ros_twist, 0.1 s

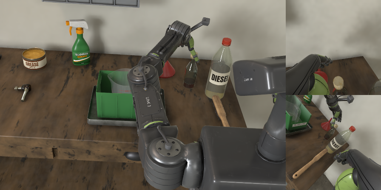R 415 -127 243, 0 0 -100, 94 34 0, 96, tips 15 -12 123, 21 106 124, 4 106 125, -13 107 122, -28 104 102. L 755 67 179, 16 -47 -87, -98 -21 -7, 96, tips 15 20 119, 21 -110 122, 4 -111 123, -13 -111 119, -28 -104 103. Camera -480 301 876, 79 -3 -61, 1 -100 6

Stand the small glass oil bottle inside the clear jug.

right_twist: {linear: {x: 0.000, y: 0.000, z: 0.000}, angular: {x: 0.00, y: 0.00, z: 0.00}}
right_gripper: {position: 0.096}
right_thumb: {thumb_x: 0.000, thumb_y: 0.000, thumb_z: 0.000}
right_index: {index_x: 0.000, index_y: 0.000, index_z: 0.000}
right_middle: {middle_x: 0.000, middle_y: 0.000, middle_z: 0.000}
right_ring: {ring_x: 0.000, ring_y: 0.000, ring_z: 0.000}
right_little: {little_x: 0.000, little_y: 0.000, little_z: 0.000}
left_twist: {linear: {x: 0.006, y: -0.019, z: -0.046}, angular: {x: 0.00, y: 0.00, z: 0.00}}
left_gripper: {position: 0.096}
left_thumb: {thumb_x: 0.001, thumb_y: -0.021, thumb_z: 0.012}
left_index: {index_x: 0.000, index_y: 0.038, index_z: -0.001}
left_middle: {middle_x: 0.000, middle_y: 0.030, middle_z: 0.000}
left_ring: {ring_x: 0.000, ring_y: 0.020, ring_z: 0.004}
left_little: {little_x: -0.005, little_y: -0.010, little_z: 0.003}
